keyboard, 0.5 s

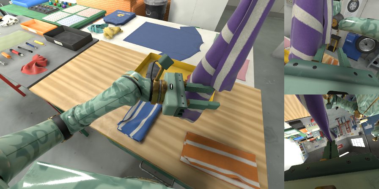R 187 -19 241, -92 38 8, -14 -14 -98, 2. L 176 251 187, 99 5 -9, -9 0 -100, 40. Base. Head 10 52. Camera 1406, 0 79 62, 100 0 0

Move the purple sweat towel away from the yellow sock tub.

R> z2 L> d2 w13
